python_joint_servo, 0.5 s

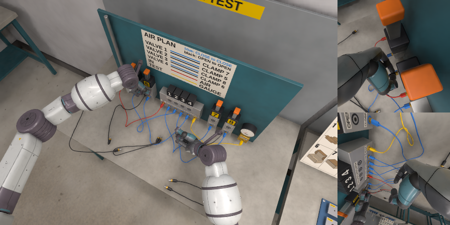R joints 90 45 -53 92 103 -65 134, 829 -90 976, 19 98 -3, -1 -3 -100, 8, tips 24 38 133, 26 79 136, 9 54 93. L joints 113 29 -75 65 70 -90 135, 968 168 930, 26 -54 -80, 4 -82 57, 0, tips 24 -44 133, 27 -69 136, 9 -56 79. Torso joints 378. Base. Camera 467 -288 1949, 40 25 -88, 48 -87 -3
right.servo_j([1.567, 0.790, -0.923, 1.598, 1.806, -1.136, 2.337])
right.gripper.move(0.008)
right.move_thumb(0.024, 0.038, 0.133)
right.move_index(0.026, 0.079, 0.136)
right.move_middle(0.009, 0.054, 0.093)
left.servo_j([1.972, 0.503, -1.311, 1.140, 1.220, -1.574, 2.357])
left.gripper.move(0.000)
left.move_thumb(0.024, -0.044, 0.133)
left.move_index(0.027, -0.069, 0.136)
left.move_middle(0.009, -0.056, 0.079)
torso.move(0.378)
base.move(0.000, 0.000, 0.000)

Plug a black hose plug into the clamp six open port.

right.servo_j([1.567, 0.788, -0.924, 1.594, 1.806, -1.137, 2.335])
right.gripper.move(0.009)
right.move_thumb(0.023, 0.037, 0.133)
right.move_index(0.027, 0.079, 0.136)
right.move_middle(0.009, 0.054, 0.092)
left.servo_j([1.975, 0.487, -1.309, 1.105, 1.217, -1.567, 2.340])
left.move_thumb(0.028, -0.065, 0.121)
left.move_index(0.032, -0.049, 0.123)
